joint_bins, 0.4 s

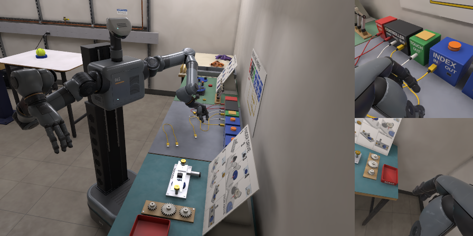R joints -19 63 60 123 82 -99 7, 370 -526 315, 0 0 -100, 100 0 0, 96, tips 17 -13 122, 29 106 123, 6 107 125, -18 107 121. L joints 55 94 -70 133 -133 88 -14, 444 331 91, 50 -6 -86, 6 -99 11, 11, tips 16 -27 123, 25 -66 125, 6 -44 75, -13 -40 66. Torso joints 620. Base. Camera 1127 -827 789, -54 70 -46, 78 63 4

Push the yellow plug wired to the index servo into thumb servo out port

128 128 128 128 128 128 128 255 128 128 128 128 128 128 128 128 128 128 128 128 118 159 124 152 105 62 77 31 128 128 128 128 128 128 128 128 128 128 128 128 128 128 128 128
